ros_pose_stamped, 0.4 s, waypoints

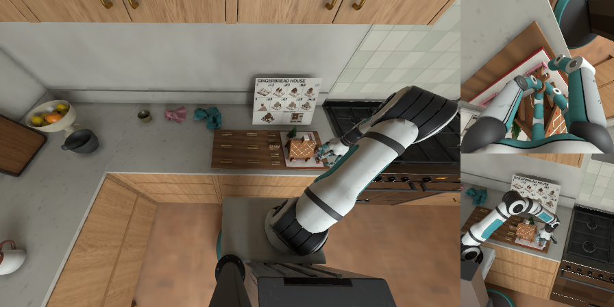R 458 -347 77, -2 24 -97, -1 97 24, 7, tips 0 0 141, 41 -13 147, 7 15 146, -7 15 146, -37 -12 147. Camera 10 185 851, 51 1 -86, 1 -100 0
pose: {position: {x: 0.4583, y: -0.3469, z: 0.0767}, orientation: {x: 0.004, y: -0.993, z: -0.122, w: 0.008}}
gripper: {position: 0.0067}
thumb: {thumb_x: 0.0000, thumb_y: -0.0004, thumb_z: 0.1412}
index: {index_x: 0.0406, index_y: -0.0132, index_z: 0.1471}
middle: {middle_x: 0.0071, middle_y: 0.0155, middle_z: 0.1456}
ring: {ring_x: -0.0068, ring_y: 0.0152, ring_z: 0.1459}
little: {little_x: -0.0367, little_y: -0.0119, little_z: 0.1468}

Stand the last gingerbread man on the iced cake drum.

pose: {position: {x: 0.4586, y: -0.3471, z: 0.0754}, orientation: {x: 0.004, y: -0.993, z: -0.121, w: 0.008}}
gripper: {position: 0.0289}
thumb: {thumb_x: 0.0000, thumb_y: -0.0133, thumb_z: 0.1481}
index: {index_x: 0.0407, index_y: -0.0131, index_z: 0.1471}
middle: {middle_x: 0.0155, middle_y: 0.0211, middle_z: 0.1457}
ring: {ring_x: -0.0152, ring_y: 0.0202, ring_z: 0.1460}
little: {little_x: -0.0366, little_y: -0.0124, little_z: 0.1468}
